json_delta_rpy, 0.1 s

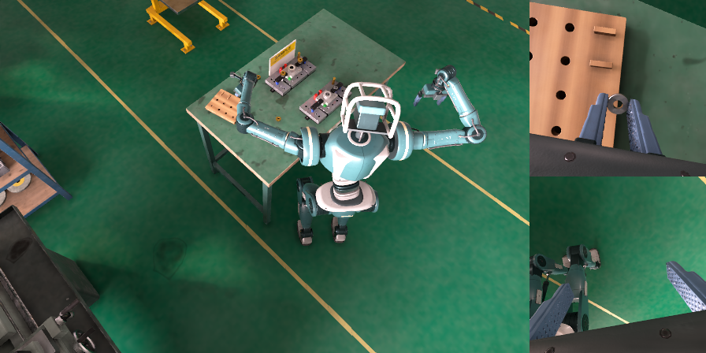R 269 -419 266, 0 0 -100, 0 -100 0, 110. L 563 528 73, 30 33 -90, 74 -67 0, 24. Base. Camera -775 477 1668, 44 -3 -90, -7 -100 0

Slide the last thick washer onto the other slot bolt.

{"left": {"position": {"x": -4.1, "y": -23.3, "z": 7.0}, "rotation": {"roll": -0.8, "pitch": 0.7, "yaw": -2.2}, "grip": 0.00}}
